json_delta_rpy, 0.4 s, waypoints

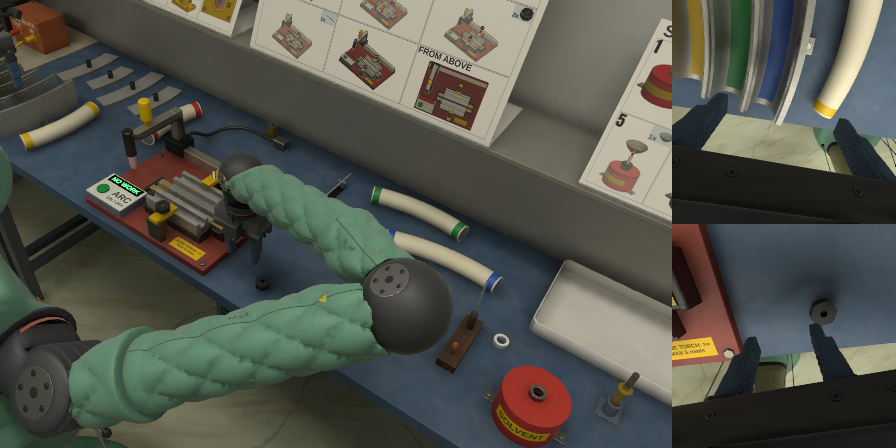R 513 -183 81, -1 0 -100, 15 -99 -1, 52. L 507 651 167, 0 0 -100, 0 -100 0, 110. Camera -112 -808 992, 62 40 -68, 60 -79 8

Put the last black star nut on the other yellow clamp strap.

{"right": {"position": {"x": 5.8, "y": -51.4, "z": -25.4}, "rotation": {"roll": -0.3, "pitch": -0.1, "yaw": 24.4}}, "left": {"position": {"x": -0.2, "y": 0.4, "z": -0.5}}}
